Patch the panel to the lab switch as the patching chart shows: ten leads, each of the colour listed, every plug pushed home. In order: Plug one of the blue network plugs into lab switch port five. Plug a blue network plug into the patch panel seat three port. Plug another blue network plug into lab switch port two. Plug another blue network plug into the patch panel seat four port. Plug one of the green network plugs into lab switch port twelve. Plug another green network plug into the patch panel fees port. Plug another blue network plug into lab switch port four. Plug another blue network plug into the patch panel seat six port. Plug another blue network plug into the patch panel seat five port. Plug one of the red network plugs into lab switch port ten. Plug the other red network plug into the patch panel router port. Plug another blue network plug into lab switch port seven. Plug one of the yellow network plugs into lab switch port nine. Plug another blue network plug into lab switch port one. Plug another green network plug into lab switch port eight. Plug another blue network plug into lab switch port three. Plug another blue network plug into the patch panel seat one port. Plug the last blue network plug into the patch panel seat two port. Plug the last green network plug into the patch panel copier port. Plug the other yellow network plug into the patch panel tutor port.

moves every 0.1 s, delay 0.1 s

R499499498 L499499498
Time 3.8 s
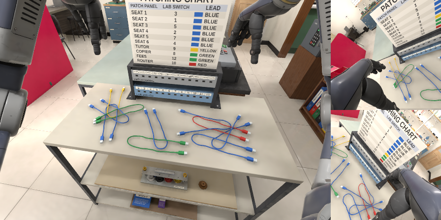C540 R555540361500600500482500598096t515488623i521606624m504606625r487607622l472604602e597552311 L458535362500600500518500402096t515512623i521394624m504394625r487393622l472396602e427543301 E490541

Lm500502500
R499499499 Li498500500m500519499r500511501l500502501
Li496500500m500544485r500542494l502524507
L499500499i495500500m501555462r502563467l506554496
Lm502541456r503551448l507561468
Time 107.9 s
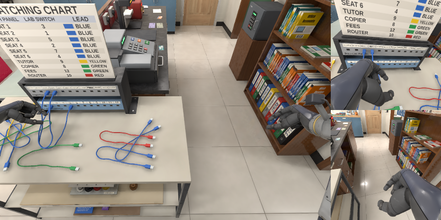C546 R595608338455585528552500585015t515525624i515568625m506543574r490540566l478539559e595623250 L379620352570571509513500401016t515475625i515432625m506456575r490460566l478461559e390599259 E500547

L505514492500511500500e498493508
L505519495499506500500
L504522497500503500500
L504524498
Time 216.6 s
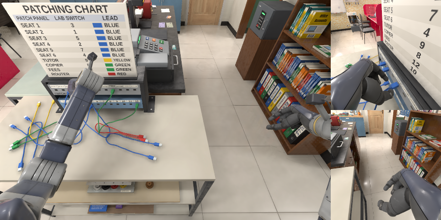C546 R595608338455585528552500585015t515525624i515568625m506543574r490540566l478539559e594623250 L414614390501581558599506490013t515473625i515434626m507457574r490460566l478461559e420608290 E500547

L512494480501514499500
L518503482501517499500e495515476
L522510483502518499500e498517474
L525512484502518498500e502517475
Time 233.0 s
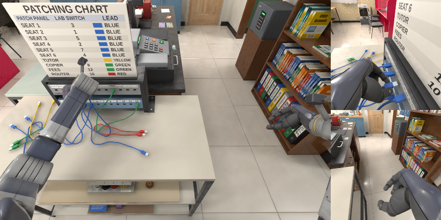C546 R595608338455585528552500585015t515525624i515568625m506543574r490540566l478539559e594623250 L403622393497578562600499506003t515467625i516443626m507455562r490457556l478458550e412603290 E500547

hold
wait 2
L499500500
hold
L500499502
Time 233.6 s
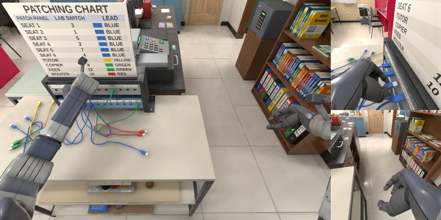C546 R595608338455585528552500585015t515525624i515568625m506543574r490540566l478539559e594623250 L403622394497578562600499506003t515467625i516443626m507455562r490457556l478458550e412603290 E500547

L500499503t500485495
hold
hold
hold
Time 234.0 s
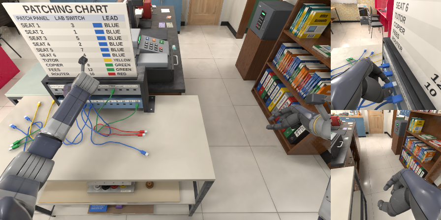C546 R595608338455585528552500585015t515525624i515568625m506543574r490540566l478539559e594623250 L403622395497579562600499506003t515466624i516443626m507455562r490457556l478458550e413603291 E500547

L500499500501501500500
L501499501
L501499502500500500500
L501499503500499500500
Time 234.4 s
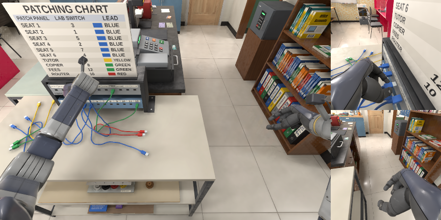C546 R595608338455585528552500585015t515525624i515568625m506543574r490540566l478539559e594623250 L403622395497578562600499505003t514466624i516443626m507455562r490457556l478458550e413603291 E500547

Lt501483494i503517493m500500501
Lt503480493i504520492
Lt503478491i504523490
Lt503476490i503526488
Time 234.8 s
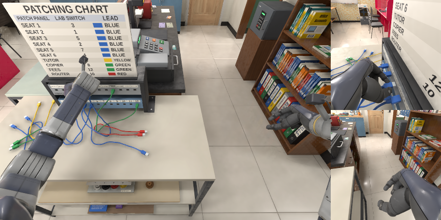C546 R595608338455585528552500585015t515525624i515568625m506543574r490540566l478539559e594623250 L403622396497578562600499506002t514465624i517442626m507455563r490457556l478458550e413602292 E500547

Lt503474489i501529486
L502499501500500500500t504469486i504533482
L503499502500497500500t506463480i506539476
L504499504500495500500t507462479i508540475
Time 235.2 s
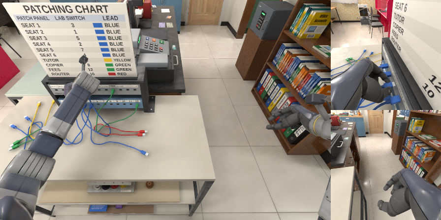C546 R595608338455585528552500585015t515525624i515568625m506543574r490540566l478539559e595623250 L403622396497578562600499507001t513465624i517442626m507455563r490457556l478458550e413602292 E500547

L504499507
L503499510t508463480
L502500508
L502500506
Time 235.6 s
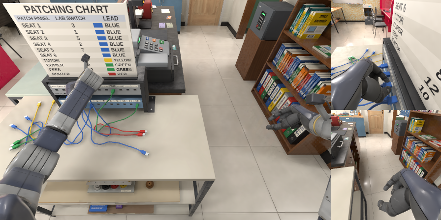C546 R595607339455585528552500585015t515525624i515568625m506543574r490540566l478539559e594623251 L403622398493579561599499512000t511462623i516441626m507455563r490457556l478458550e416600296 E500547

L500501502501504500500e494500496
L498500497501507500500t511465481i509542474
L498500496
hold
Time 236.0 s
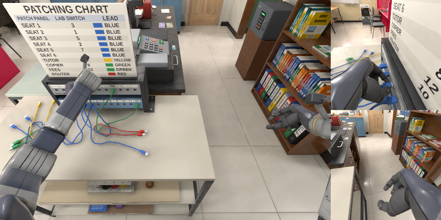C546 R595608339455585528552500585015t515525624i515568625m506543574r490540566l478539559e594622250 L403622398496578562600499507000t512463623i516441626m507455563r490457556l478458550e413600294 E500547

hold
Lt508466482i508540476m500500499
Lt506476490i505530486
L500500497t502490497i501512496
Lt500501500i500499500m500500501
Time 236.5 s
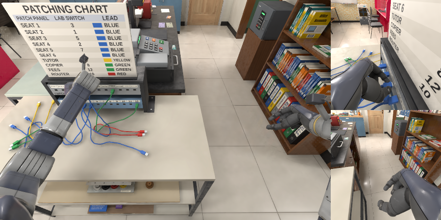C546 R595608338455585528552500585015t515525624i515568625m506543574r490540566l478539559e594623250 L403622397497578562600499506000t513463623i516442626m507455562r490457556l478458550e413601293 E500547

L500500497t500501500i500498500m500500501
Lt500502499i500497500
Lt499503499i499496499
Lt500505500i499495499m500500502r500501502l500500503
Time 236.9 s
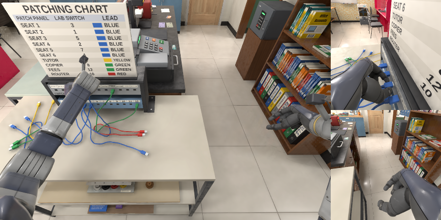C546 R595608338455585528552500585015t515525624i515568625m506543574r490540566l478539559e594623250 L403622397497578562600499506005t514467624i516439626m507455563r490457556l478458550e413601292 E500547

L500499499t501504501i499496500m500503505r500502506l500501503
Li500499500m500501508r500502504l501502506
Lm500500505r500502506l500501503
Lm499499504r500501505l501502503
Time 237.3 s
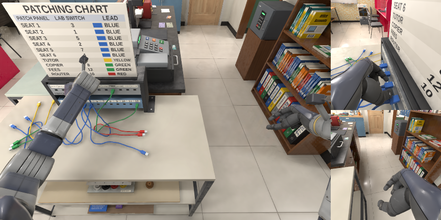C546 R595608338455585528552500585015t515525624i515568625m506543574r490540566l478539559e594623250 L403622397497578562600499506010t514471624i515435626m507457568r490459560l478460554e413601292 E500547

L500500499501502500500t501501500l501501503
L500501500502505501500m500500502r500500502
L500502500502505501500m500500502r500500501
Lt500502501m500500502l500500501
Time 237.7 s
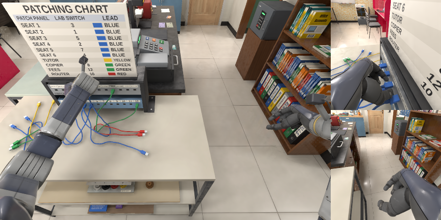C546 R595608338455585528552500585015t515525624i515568625m506543574r490540566l478539559e594623250 L403623397499577563600500502010t515470624i516435625m506456572r490460565l479461558e412602291 E500547

Li499500500m500500502
Lt500499501i500503500
Lt499495500i500504500
L500500499t499495500i500505500
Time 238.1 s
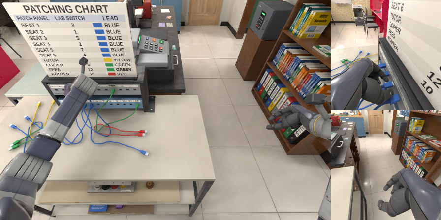C546 R595608338455585528552500585015t515525624i515568625m506543574r490540566l478539559e594623250 L403623397500577564600500500009t516470625i515436625m506456574r490460566l479461559e412603290 E500547

Lt499494500i500505500
Lt500495500i500501500
Lt501494498i501507498
Lt503479491i504522491m500500497r500500498l500499498
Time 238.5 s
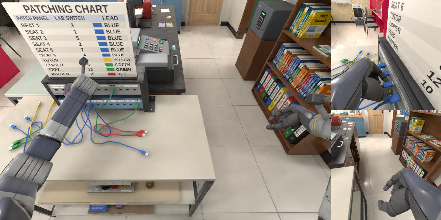C546 R595607338455585528552500585015t515525624i515568625m506543574r490540566l478539559e594623250 L403623397500577564600500500003t515465625i515439626m506456574r490460566l479461559e412603290 E500547

Lt504466482i507535481r500500497l501500497
Lt505462478i508538477m500500497l501500497
Lt505462479i508538477m500500497r500500497l501499498
Lm500500497r500500497l501500498
